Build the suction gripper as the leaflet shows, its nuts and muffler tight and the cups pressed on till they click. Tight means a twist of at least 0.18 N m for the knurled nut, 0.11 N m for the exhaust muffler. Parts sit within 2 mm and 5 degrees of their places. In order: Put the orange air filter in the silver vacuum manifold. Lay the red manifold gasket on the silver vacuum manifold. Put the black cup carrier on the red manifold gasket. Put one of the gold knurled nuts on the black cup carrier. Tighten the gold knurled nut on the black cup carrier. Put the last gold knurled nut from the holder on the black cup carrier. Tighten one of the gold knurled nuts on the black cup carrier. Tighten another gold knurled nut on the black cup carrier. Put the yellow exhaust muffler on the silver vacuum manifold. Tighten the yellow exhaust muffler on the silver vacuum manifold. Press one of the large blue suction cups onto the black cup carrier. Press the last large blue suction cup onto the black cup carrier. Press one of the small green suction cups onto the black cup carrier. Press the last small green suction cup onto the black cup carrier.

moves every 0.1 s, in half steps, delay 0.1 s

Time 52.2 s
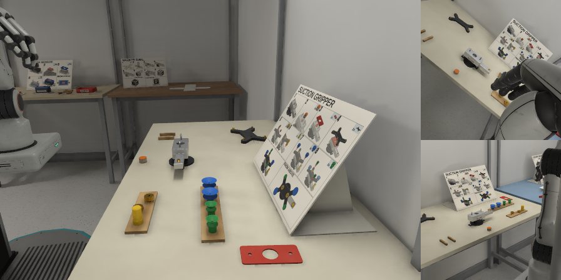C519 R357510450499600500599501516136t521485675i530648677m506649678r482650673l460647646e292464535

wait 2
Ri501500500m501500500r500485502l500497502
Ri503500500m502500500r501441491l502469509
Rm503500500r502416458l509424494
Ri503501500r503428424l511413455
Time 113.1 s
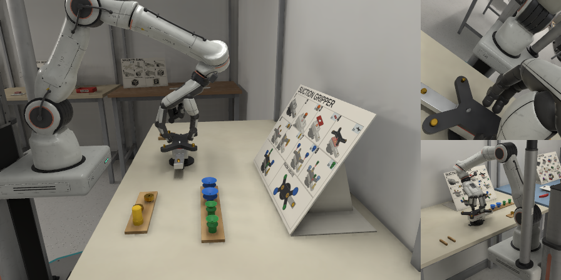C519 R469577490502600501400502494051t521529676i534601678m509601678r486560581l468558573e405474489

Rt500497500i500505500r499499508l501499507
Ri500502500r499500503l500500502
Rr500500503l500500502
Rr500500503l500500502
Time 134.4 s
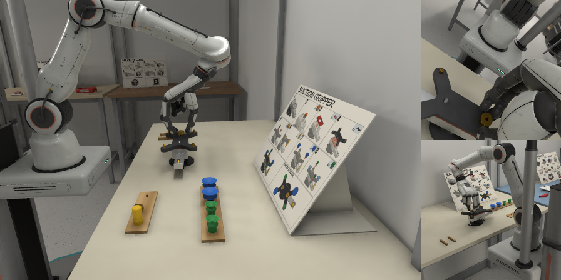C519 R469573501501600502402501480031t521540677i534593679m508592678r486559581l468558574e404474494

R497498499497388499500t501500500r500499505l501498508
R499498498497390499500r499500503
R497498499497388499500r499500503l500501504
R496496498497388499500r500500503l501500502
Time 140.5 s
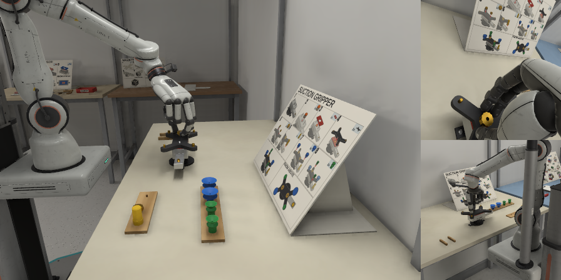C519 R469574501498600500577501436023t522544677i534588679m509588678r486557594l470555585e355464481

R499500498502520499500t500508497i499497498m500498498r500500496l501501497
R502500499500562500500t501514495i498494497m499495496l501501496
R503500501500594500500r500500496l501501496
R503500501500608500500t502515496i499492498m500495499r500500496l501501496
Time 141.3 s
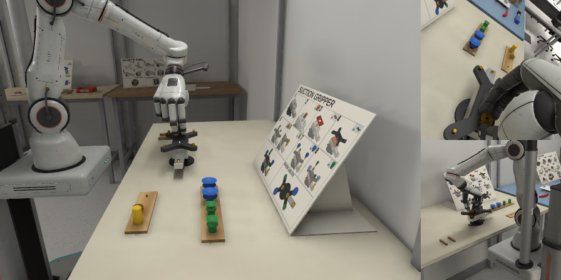C519 R469574501501600501485501401016t520547676i534585678m509585677r486557586l470557578e383466494

R501500497502614503500t504514496r499501496l500501497
R499500496501614502500
R499500496501612502500
R499500496503614501500r500502498l500501498
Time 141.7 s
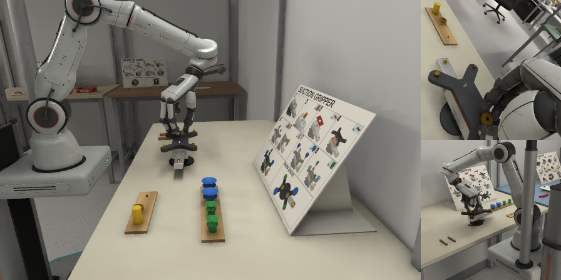C519 R469574501501600500415501448016t520547676i534585678m509585677r486558582l469559574e401473496

R499500496503610501500
R497500495504604499500
R498498497504576499500t502507498i499497499m500498499
Rt500501500i500501500m500500501r500499501l500499501
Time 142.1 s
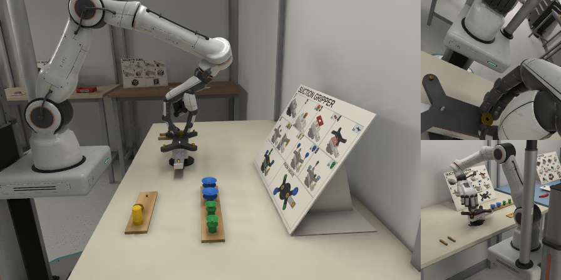C519 R469574500500600498404501528016t520547676i534585678m509585677r486560580l469560572e406475489

R496498498503502498500t500499500m500501500
R496498498501492497500t500499500i500502500m500502500
R497500499502472499500t501498500i500502500m500503500
R500500500502436499500t501498500i500503500m500503500
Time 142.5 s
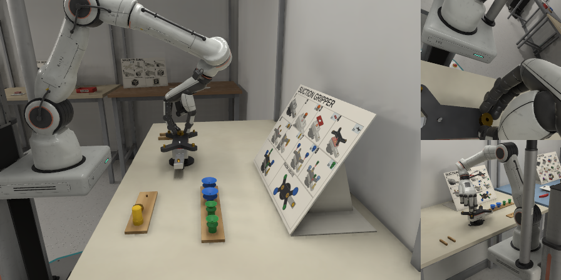C519 R469574500501600499408501540020t520545676i534586678m509586677r486559581l468559573e405474487

R500500500500408500500t501495500i500506500m500505500r500499503l501500502
R498498501498396501500r500498508l502496504
R498500501497392499500m500503500l501498507
R498498501497392499500l500499504
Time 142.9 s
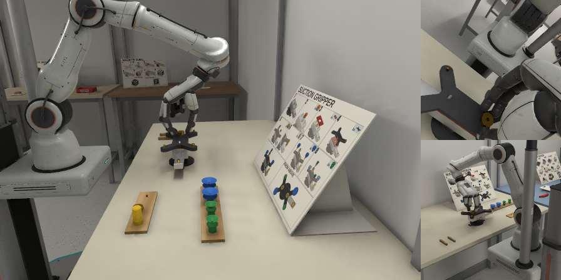C519 R469574500501600502402501479030t521541676i534592678m509591677r486558584l469558575e405474493

R498498501497390499500i499500500r500500503l500500503
R498498501497390499500m500501500r500500503l500500502
R497498499497392499500l501500502
R497496499499390498500r500500503l501500502
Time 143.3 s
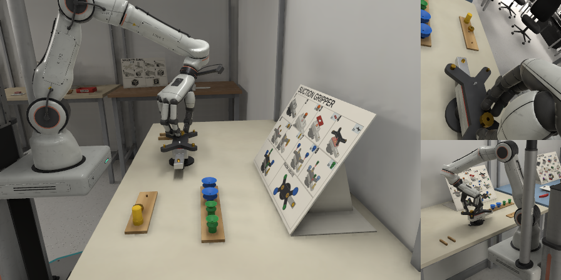C519 R470574501500600502450502414032t521540676i534593678m509592677r486557590l469556580e393470497

R497496499499390498500r500500503l501500502
R497496499499392498500l500500502
R497498499499392498500l500500502
R496498498501398497500
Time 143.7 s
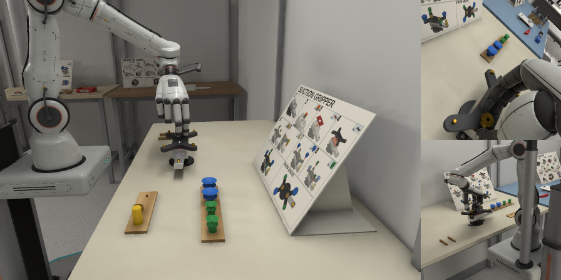C519 R470574501498600501531501405032t521540676i533593678m509593677r486557594l470556583e372464489

R496496498501422497500t500505500i500495500m500495500
R497496499501462497500t500511500i500489500m500490500
R500498500502486496500t500511500i500489500m500489500
R500498500501492497500t501503499i500499499m499500500r500500499
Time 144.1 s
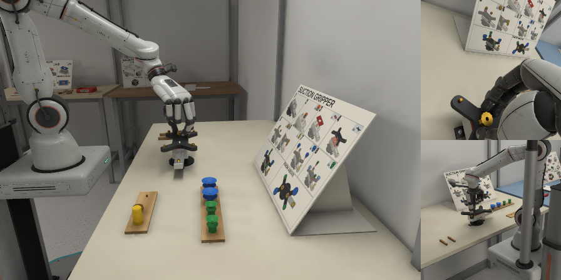C519 R469574501498600500577501436023t521544677i533588678m509589678r486557594l470556584e355464481

Rt501507497i499499498m499500498r500501496l501500497
R500500500t502513495i499496497m499497497r500500496
R502498499502500499500t501513496i499494498r500500496l501501496
Rt501513496i499493498m500494498r499500496l501501496
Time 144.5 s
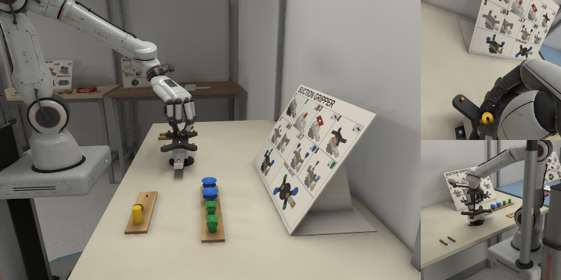C519 R469574501499600500579501439018t521547676i533587677m508587677r486557591l470556582e354464481

Rr499500496
R502498499500522500500r500501496l500501497
R502498499500564500500r500501496l500501497
R502498499500594500500r500501496l500501497
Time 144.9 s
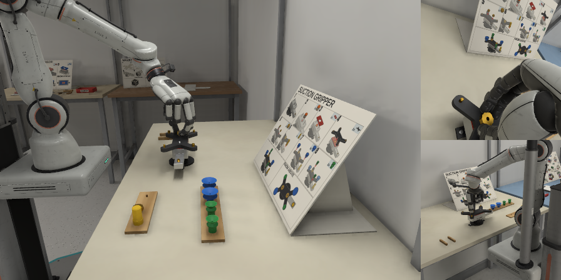C519 R469574501499600500575501434017t521548676i534586677m508585676r486557586l470557578e355464481

R502498499499608503500r500501496l500501497
R502498499499614503500
R502498499499614503500t502514496r499501497l500501497
R501498497499614503500
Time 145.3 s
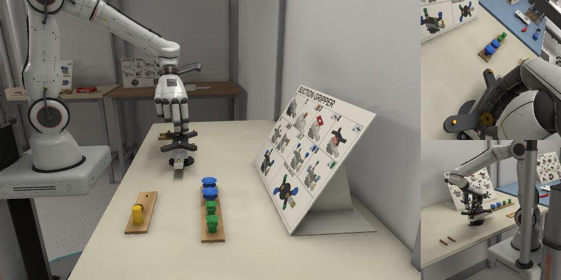C519 R469574501501600501507501400017t521547676i534586677m508585676r486558582l469559574e377465492

R501500497501614502500r499502498
R501500497501616502500
R499498496502614503500
R499500496502616503500
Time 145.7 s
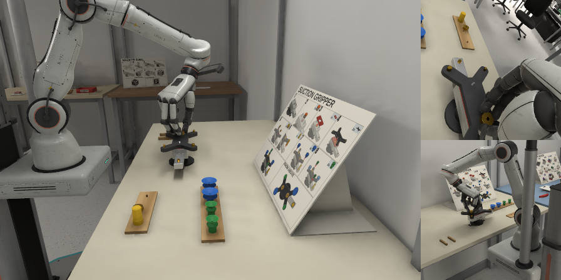C519 R470574501502600500428501430017t521548676i534586677m508585676r485560579l469559572e398472497

R498500497503616501500
R496498498502610499500
R496498498503604501500
R496498498504576499500t501507498i499497499m500498499
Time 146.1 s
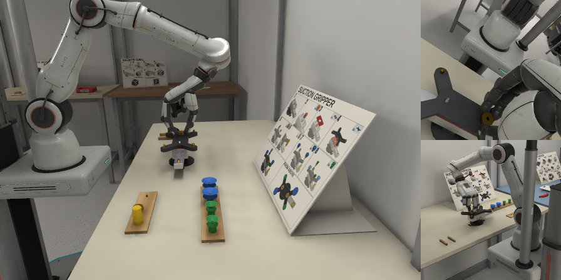C519 R469574500501600498402501519016t521548676i534586677m508585676r485560579l469559572e406475489

Rt500501500i500501500m500500501
R496498501503502498500t500499500m500501500
R497498499502494499500t500499500i500502500m500502500
R497498499500472500500t500498500i500502500m500503500
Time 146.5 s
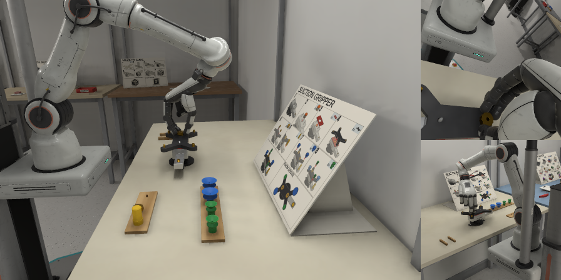C519 R469574500501600499409501541019t521546676i534587677m508586677r485560579l469559572e405474487

R497498499500436500500t500498500i500503500m500503500
R498500501500410500500t500497500m500503500
R498500501500398500500i500502500r500500501l500500501
R498498501498392501500t501498500i500502500m500502500r500500505l501498505
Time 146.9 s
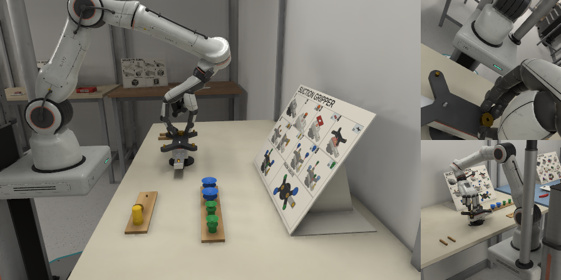C519 R469574500502600501400502499025t520543676i534590677m508589677r485560579l469559572e406475491

R498498501497390499500t501498501m500502501r500499505l500498504
R498498501497390499500t501498500i500502500r500498509l501497507
R497498499497390499500i500501501m501502501r500499506l500500505
R497496499497390499500t500499500r500500505l500501504
